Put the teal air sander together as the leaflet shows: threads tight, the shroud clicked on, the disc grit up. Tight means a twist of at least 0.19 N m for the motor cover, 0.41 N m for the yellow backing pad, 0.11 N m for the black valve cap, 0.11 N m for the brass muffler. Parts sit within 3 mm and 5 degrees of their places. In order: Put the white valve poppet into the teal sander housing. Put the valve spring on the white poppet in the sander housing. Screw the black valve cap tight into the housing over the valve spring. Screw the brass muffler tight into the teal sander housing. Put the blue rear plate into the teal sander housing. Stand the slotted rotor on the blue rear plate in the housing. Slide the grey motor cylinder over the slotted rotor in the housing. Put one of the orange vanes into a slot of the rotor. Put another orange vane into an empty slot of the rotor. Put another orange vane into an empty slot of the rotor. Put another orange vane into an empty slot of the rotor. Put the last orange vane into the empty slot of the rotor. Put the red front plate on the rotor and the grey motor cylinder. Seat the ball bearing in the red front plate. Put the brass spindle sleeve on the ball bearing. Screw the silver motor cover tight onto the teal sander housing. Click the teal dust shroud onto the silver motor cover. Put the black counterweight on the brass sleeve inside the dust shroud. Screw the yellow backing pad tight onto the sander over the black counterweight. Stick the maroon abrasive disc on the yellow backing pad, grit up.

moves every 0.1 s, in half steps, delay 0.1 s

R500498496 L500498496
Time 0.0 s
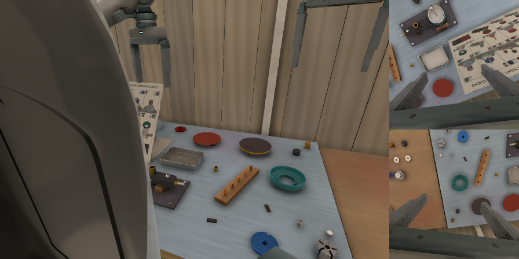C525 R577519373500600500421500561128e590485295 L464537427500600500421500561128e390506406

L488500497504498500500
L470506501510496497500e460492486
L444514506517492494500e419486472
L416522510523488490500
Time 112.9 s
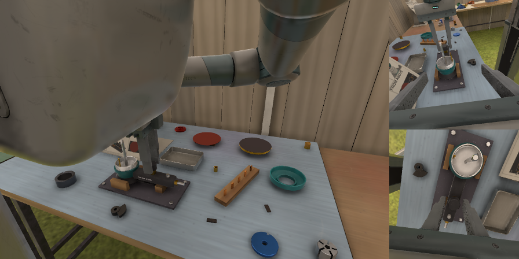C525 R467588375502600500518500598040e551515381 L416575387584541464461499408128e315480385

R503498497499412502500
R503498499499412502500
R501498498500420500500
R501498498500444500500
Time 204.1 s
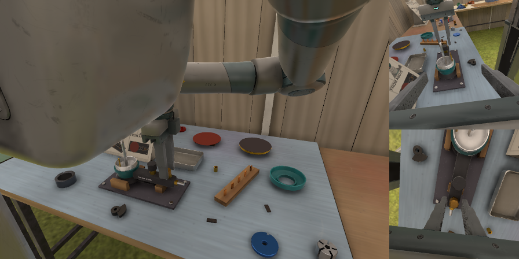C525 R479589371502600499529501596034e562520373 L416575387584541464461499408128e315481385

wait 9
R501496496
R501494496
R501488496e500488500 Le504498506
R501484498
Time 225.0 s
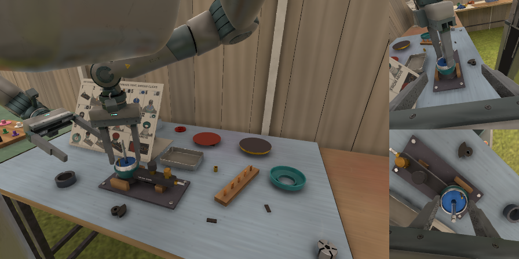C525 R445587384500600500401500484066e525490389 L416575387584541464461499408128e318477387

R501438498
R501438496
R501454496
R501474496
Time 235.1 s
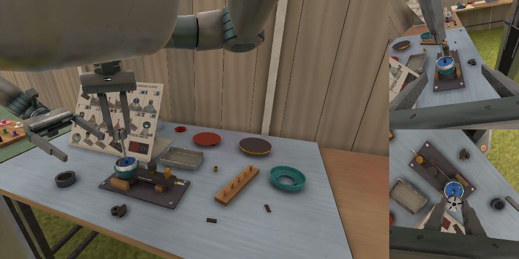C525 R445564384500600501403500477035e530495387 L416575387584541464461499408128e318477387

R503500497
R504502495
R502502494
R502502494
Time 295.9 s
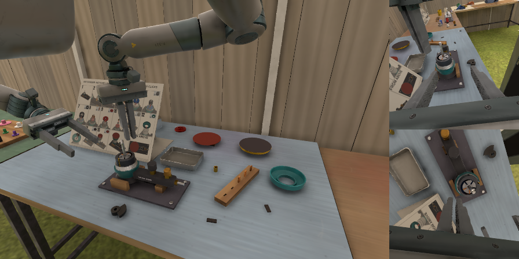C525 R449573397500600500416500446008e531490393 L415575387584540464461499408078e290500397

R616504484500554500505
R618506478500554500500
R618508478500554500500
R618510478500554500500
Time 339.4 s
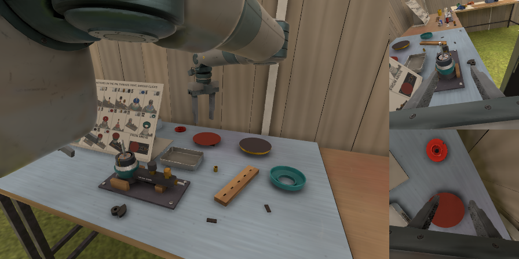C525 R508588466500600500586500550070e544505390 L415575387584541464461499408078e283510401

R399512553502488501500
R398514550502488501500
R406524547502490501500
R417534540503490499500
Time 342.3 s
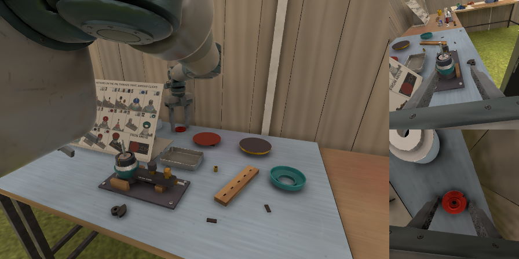C525 R481606482500600500580500560068e507515404 L415575387584540464461499408078e284510401

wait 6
R501496496
hold
hold
R500496496500500500494
hold
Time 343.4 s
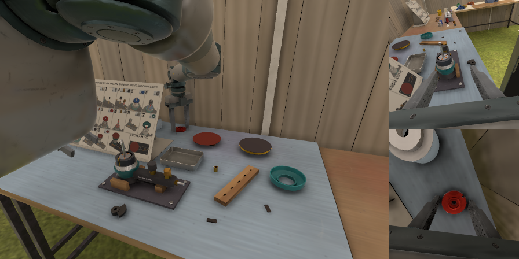C525 R481606482500600500580500560068e507515404 L415575387584540464461499408078e284510401

R500496496500500500494
hold
R501496496500500500494
hold
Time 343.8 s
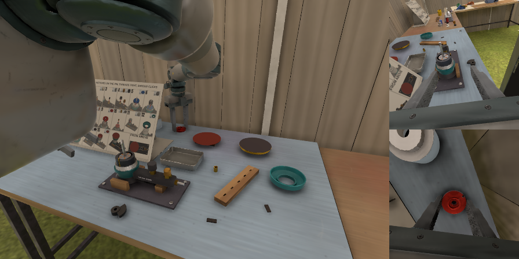C525 R481606482500600500580500560056e507515404 L415575387584540464461499408078e284510401

R501496496500500500494
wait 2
R504478495
R509454493
R520426488502498501500
R532410480502492501500
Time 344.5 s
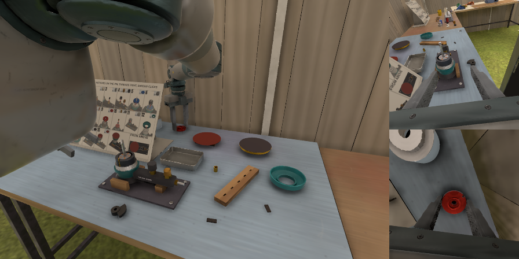C525 R481604482500600500580500560056e508514404 L415575387584540464461499408078e284510401

R553408469500484500500
R571414457500474500500
R583424449499466502500
R585432443497462501500
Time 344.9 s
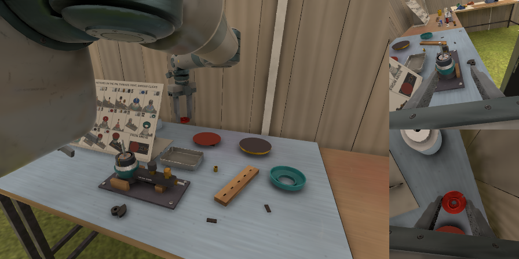C525 R487591479500600501576499565056e522507401 L415575387584540464461499408078e284510401

R578440439497460501500
R567446434498458499500
R557452428498454499500
R549458425500452500500
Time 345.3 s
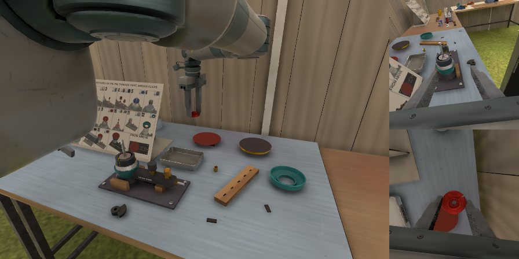C525 R500581471500600501562499579056e538501395 L415575387584540464461499408078e284510401

R546462422498452499500
R544466421497452501500
R543466420497452501500
R540466421497452501500
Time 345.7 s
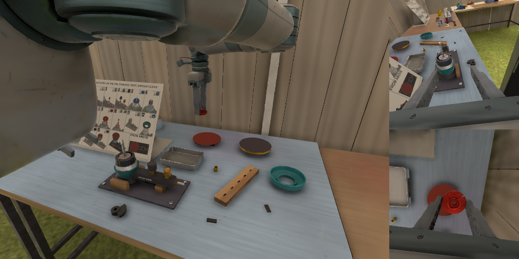C525 R507576459500600501540499592056e551497387 L415575387584540464461499408078e283510401

R528468423500452500500
R515472424500452500500
R495476425500452500500
R480480425498454499500
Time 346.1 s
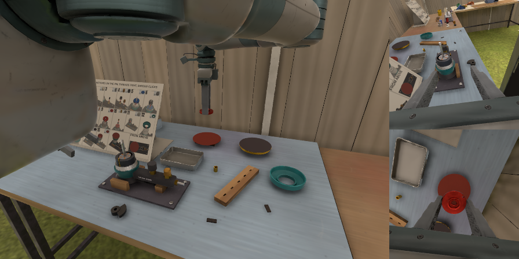C525 R512571448500600501515499599056e561494378 L415575387584540464461499408078e284510401

R469482425498452499500
R464484428498452499500
R462484427497452501500
R460484428497452501500
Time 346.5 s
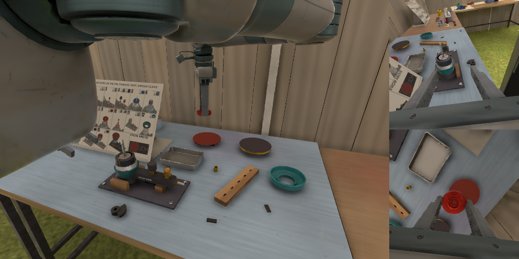C525 R508568437500600501490499599056e565492374 L415575387584540464461499408078e284510401

R460484428497452501500e507486492
R458484427500452500500
R460484428500452500500
R460484428500454500500
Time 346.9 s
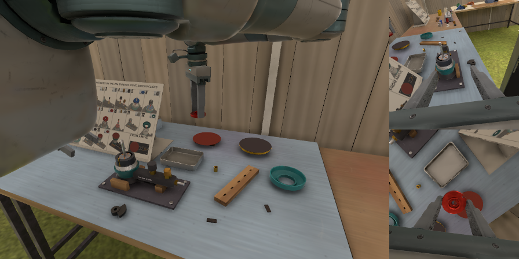C525 R502566427500600501465500594056e567490372 L415575387584540464461499408078e284510401

R460482428497454501500
R460482428497452501500
R460484428497452501500
R460484428500452500500
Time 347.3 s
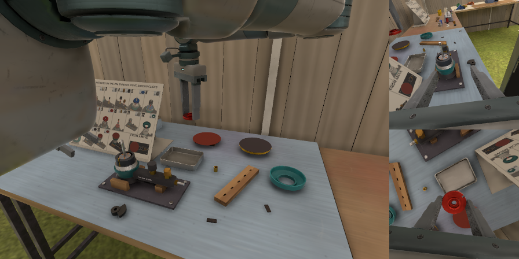C525 R495564416500600500443500582056e567489372 L415575387584540464461499408078e284510401

R458486432500452500500
R456488437500452500500
R450492446500452500500e480492524
R446496453500452500500
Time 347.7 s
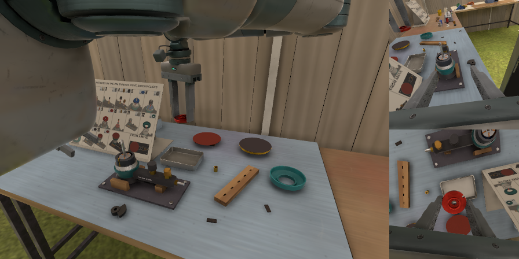C525 R489562406500600501424500565056e566488373 L415575387584540464461499408078e284510401

R441498459498452499500
R438498462498452499500
R437498464498452499500
R437498464499452502500
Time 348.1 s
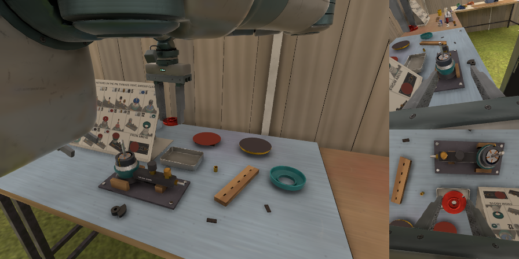C525 R480561400500600500410500544056e561487378 L415575387584540464461499408078e284510401

R438498467499452502500
R438498467499452502500
R438498467500452500500
R436498466500452500500
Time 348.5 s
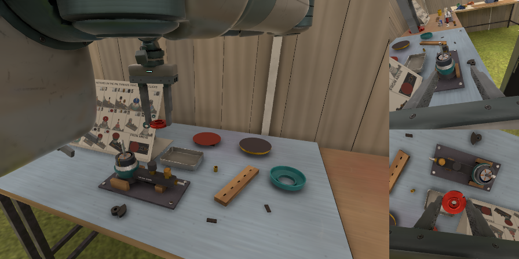C525 R470561395500600500402500520056e554487385 L415575387584540464461499408078e284510401

R436498466500454500500
R436498466500454500500e435496545
R436498466499452502500
R438500467499452502500
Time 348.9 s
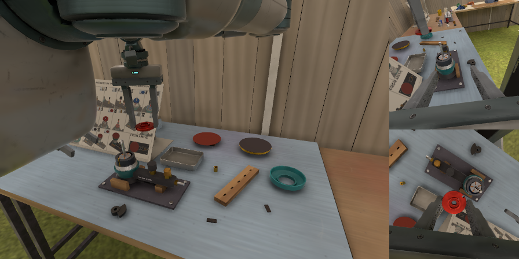C525 R460561391500600500400500495056e545488392 L415575387584540464461499408078e284510401

R438500467499452502500
R440506467500454500500
R449516471500462500500
R461526478502474501500
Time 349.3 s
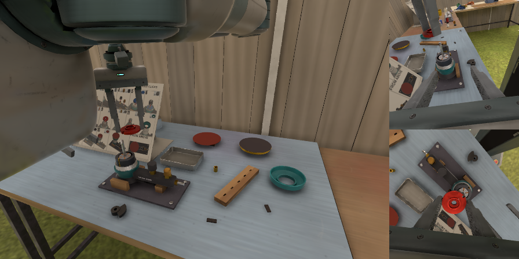C525 R451562386500600500404500470056e534488398 L415575387584541464461499408078e283510401

R477524487502484501500
hold
hold
hold
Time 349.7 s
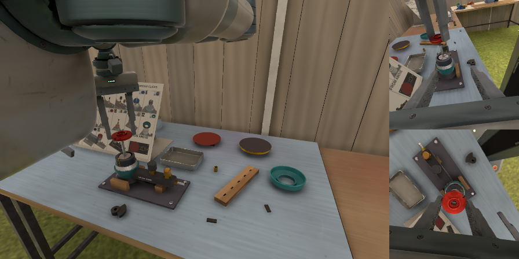C525 R446565384500600500409500459056e528491401 L415575387584540464461499408078e283510401

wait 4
R501500498
hold
hold
R501502498
R499506497
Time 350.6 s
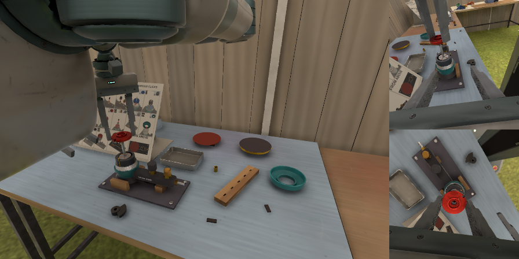C525 R445566384500600500409500459056e528491401 L415575387584540464461499408078e283510401

R498508499500502500500
hold
hold
hold
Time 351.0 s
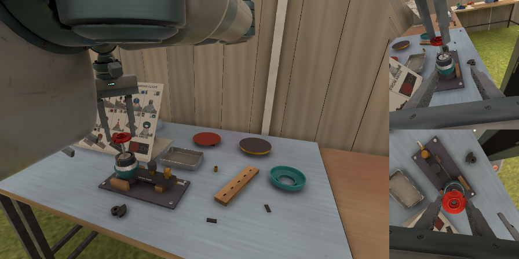C525 R445567384500600500409500459056e528492401 L415575387584540464461499408078e283510401

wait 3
R500500496
R500502496
R500506496
R501508496
R501510498
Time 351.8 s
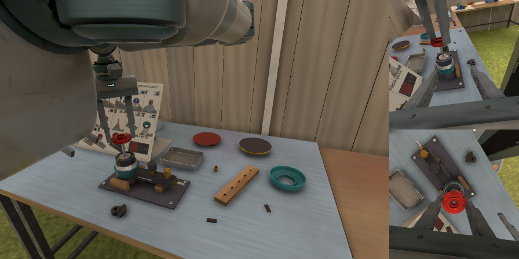C525 R445568384500600500409500460056e527492401 L415575387584540464461499408078e283510401

R501510498
R501510498
R501510496
R501510496
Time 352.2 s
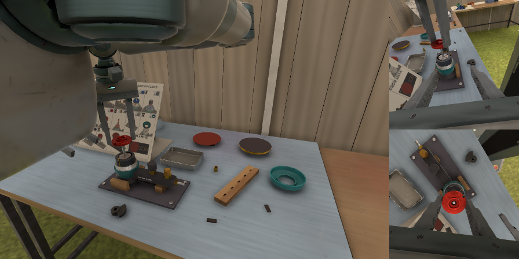C525 R445569384500600500409500460056e527494401 L415575387584540464461499408078e283510401

R501510496
R501508498
R501508498
R501508498
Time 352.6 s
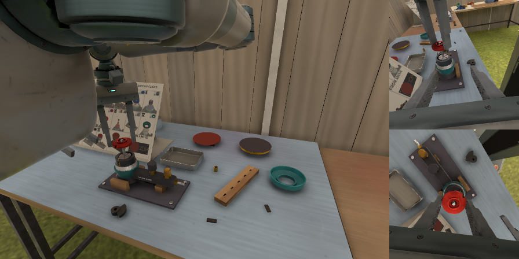C525 R445571384500600500409500460056e527495401 L415575387584540464461499408078e283510401

R501510498
R501510498
R501510498
R501510496
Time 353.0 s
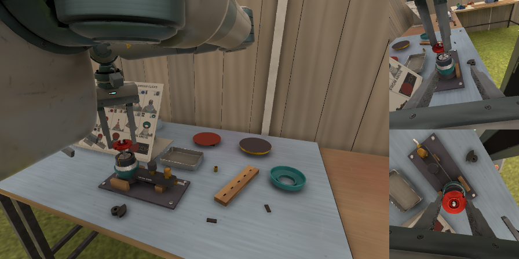C525 R445573384500600500409500460056e527497401 L415575387584540464461499408078e283510401

R501510496
R501510496
R501510496
R501510498
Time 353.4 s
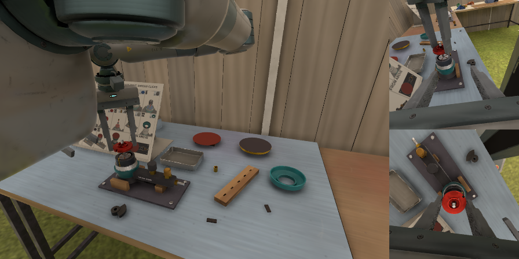C525 R445575384500600500409500460056e527498401 L415575387584540464461499408078e283510401

R501508498
R501508498
R501508498
R501510498
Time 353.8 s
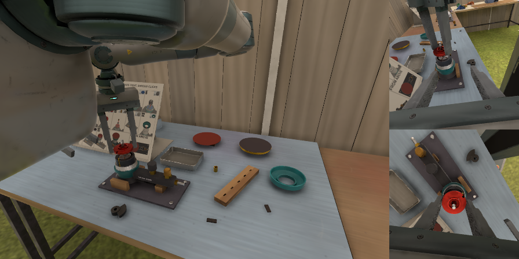C525 R445576384500600500409500460056e527499401 L415575387584540464461499408078e283510401

R501510496
R501510496
R501510496
R501508496
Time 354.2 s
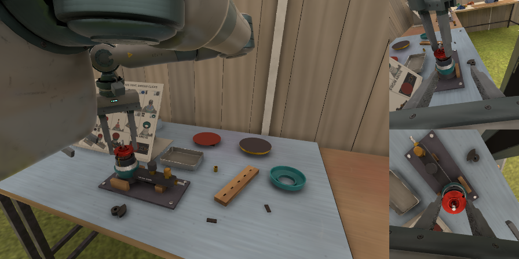C525 R445578384500600500409500460056e527501400 L415575387584540464461499408078e283510401

hold
R501502498
hold
hold
hold
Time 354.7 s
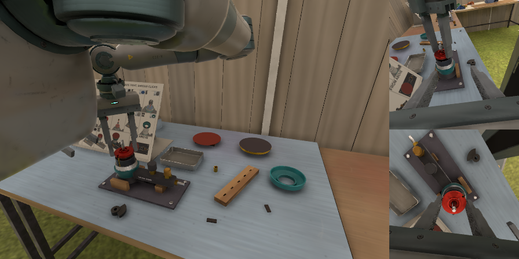C525 R445579384500600500409500460056e527502400 L415575387584540464461499408078e283510401

hold
R501498496500498500500
hold
R501500496
hold
R501502498
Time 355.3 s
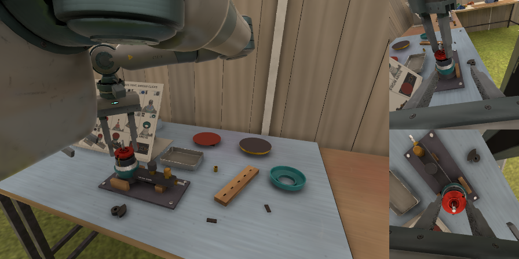C525 R445579384500600500409500459056e527501400 L415575387584540464461499408078e283510401

R501502498
R501504498
hold
R501504496
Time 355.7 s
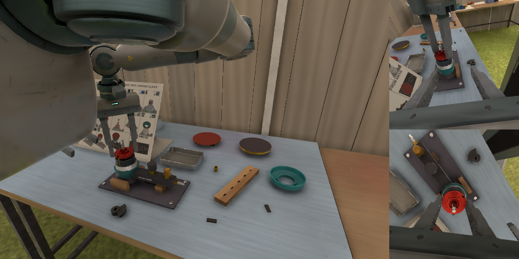C525 R445580384500600500409500459056e527502400 L415575387584540464461499408078e283510401

hold
R501504496
hold
R501504496
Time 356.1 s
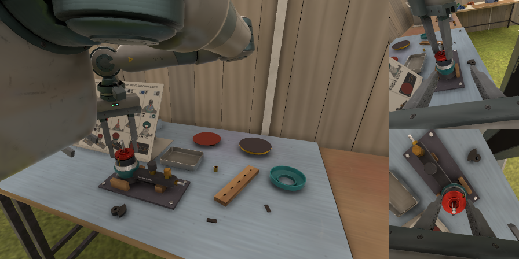C525 R445581384500600500409500459056e527502400 L415575387584540464461499408078e283510401

hold
R501504498
hold
R501504498
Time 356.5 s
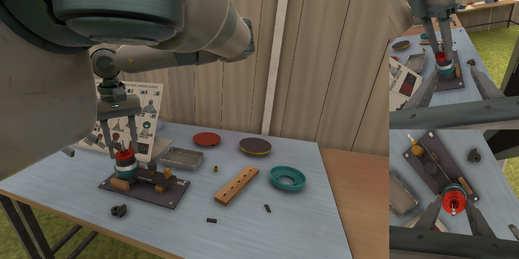C525 R445581384500600500409500459056e527503400 L415575387584540464461499408078e283510401

R501498498
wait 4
R501498496
R501498496500500500514
R501498496500500500512
hold
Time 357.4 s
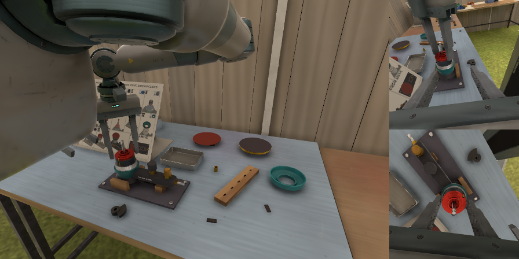C525 R445581384500600500409500459070e527503400 L415575387584540464461499408078e283510401

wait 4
R501496498
R501490498e500492500 Le502500501
R501482498e500484500 L501500496e504496500
R501474498e500474500 Le506494500
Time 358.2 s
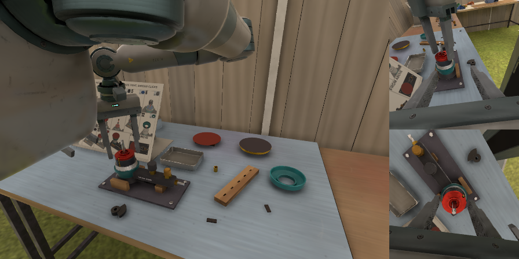C525 R445581384500600500409500459068e527503400 L415575387584540464461499408078e283510401

R501466496e500466500 Le507490498
R501460496e500460500 Le509488499
R501454496e500454500 L501500498e510486497
R501448498e500450500 Le512484498
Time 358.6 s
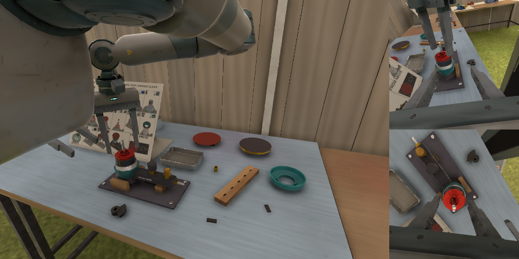C525 R445575384500600500409500459068e527498400 L415575387584540464461499408078e284509401

R501444498e500446500 Le512484496
R501440498e500444500 Le512482496
R501438496e500442500 Le513482494
R501438496e500440500 Le513482494
